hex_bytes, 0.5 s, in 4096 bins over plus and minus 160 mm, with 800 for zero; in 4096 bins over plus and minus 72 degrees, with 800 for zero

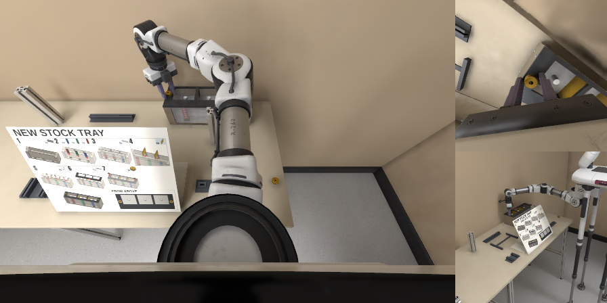R -251 488 606, 0 100 0, 70 0 72, 33. Base. Head 0 57. Camera 613, 0 84 54, 100 0 0

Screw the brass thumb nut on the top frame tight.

8007FC80D8007FF3A3B31800800800800800
